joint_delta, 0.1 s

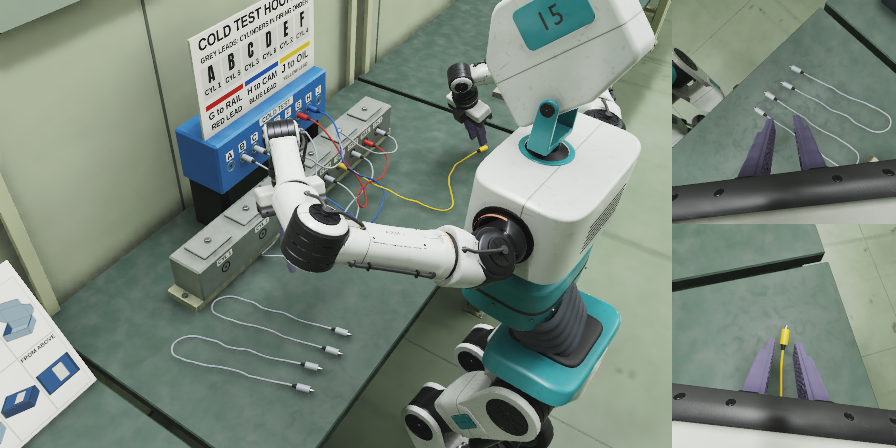R joints 97 63 -110 102 75 -98 144, 415 -460 59, -13 -43 -89, -96 28 0, 28. L joints 129 53 -125 101 -64 105 11, 371 347 201, -32 19 -93, 50 87 0, 27. Torso joints 304. Base. Camera -230 967 1103, 47 -57 -68, -76 -65 1

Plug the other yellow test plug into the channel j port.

R471508493490481531500493 B500500500
